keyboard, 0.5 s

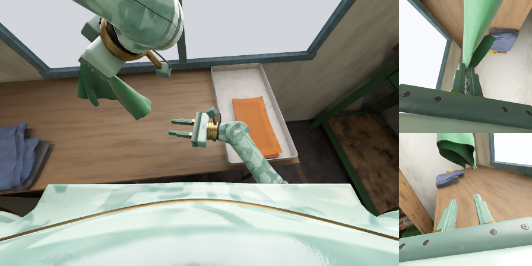R -90 453 243, -99 7 15, 15 0 99, 34. L -224 226 278, -77 58 26, -32 0 -95, 5. Base. Head 0 64. Camera 1386, 0 90 44, 100 0 0

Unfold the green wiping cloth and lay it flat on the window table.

R> a25 r21 w21 i1 q2 j11 x7 L> r38 w7 x1
